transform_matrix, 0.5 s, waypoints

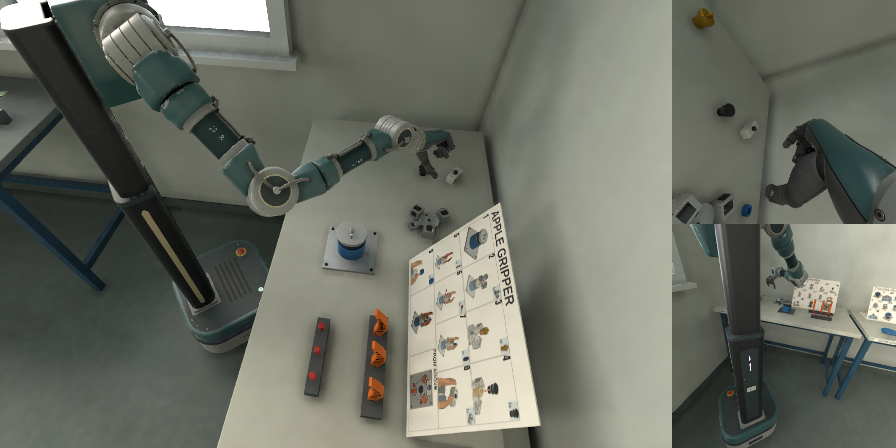R 652 -420 952, 37 -44 -82, 88 45 15, 40, tips 15 9 125, 16 84 126, 6 44 75, -10 40 66, -21 39 60. Base. Camera 26 -913 1653, 31 53 -79, 86 -52 -1
matrix: -0.303 0.880 0.366 0.652 0.778 0.450 -0.438 -0.420 -0.551 0.152 -0.821 0.952; gripper: 0.040; thumb: 0.015 0.009 0.125; index: 0.016 0.084 0.126; middle: 0.006 0.044 0.075; ring: -0.010 0.040 0.066; little: -0.021 0.039 0.060
base: 0.000 0.000 0.000

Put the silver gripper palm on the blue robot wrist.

matrix: 0.010 0.994 0.107 0.658 0.982 0.010 -0.189 -0.481 -0.189 0.107 -0.976 0.917; index: 0.016 0.084 0.125; middle: 0.006 0.044 0.074; ring: -0.010 0.040 0.065
